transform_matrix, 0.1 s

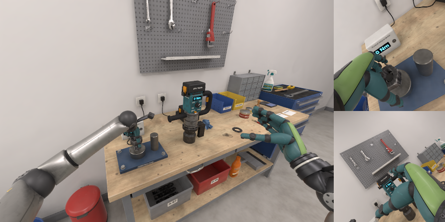R 558 -114 375, 38 92 4, 84 -37 40, 96, tips 15 -12 123, 21 106 124, 4 106 125, -13 107 122, -28 104 102. L 654 362 129, 10 -9 -99, -77 -64 -2, 72, tips 15 12 123, 15 -105 124, 6 -43 73, -10 -40 65, -22 -40 58. Camera 138 28 584, 86 27 -43, 30 -95 0
right matrix: -0.383 0.840 0.384 0.558 0.124 -0.365 0.923 -0.114 0.915 0.401 0.036 0.375; gripper: 0.096; thumb: 0.015 -0.012 0.123; index: 0.021 0.106 0.124; middle: 0.004 0.106 0.125; ring: -0.013 0.107 0.122; little: -0.028 0.104 0.102
left matrix: 0.633 -0.768 0.101 0.654 -0.762 -0.641 -0.094 0.362 0.137 -0.017 -0.990 0.129; gripper: 0.072; thumb: 0.015 0.012 0.123; index: 0.015 -0.105 0.124; middle: 0.006 -0.043 0.073; ring: -0.010 -0.040 0.065; little: -0.022 -0.040 0.058

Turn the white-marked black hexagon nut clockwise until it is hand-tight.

right matrix: -0.383 0.840 0.384 0.558 0.123 -0.365 0.923 -0.114 0.915 0.401 0.037 0.375
left matrix: 0.664 -0.746 0.050 0.654 -0.739 -0.665 -0.108 0.358 0.114 0.035 -0.993 0.131; thumb: 0.015 0.013 0.123; index: 0.015 -0.106 0.124; middle: 0.006 -0.043 0.074; ring: -0.010 -0.040 0.066; little: -0.022 -0.040 0.059
